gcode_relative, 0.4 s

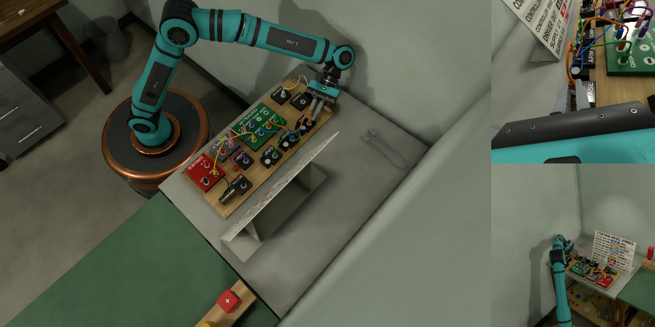R 619 521 57, 35 -74 -58, -90 -44 0, 11. Camera 1059 23 1019, -39 18 -90, 55 84 -7

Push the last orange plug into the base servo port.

G91 G1 X0.0 Y0.4 Z-3.9 A0.0 B0.0 C0.0 S0.0
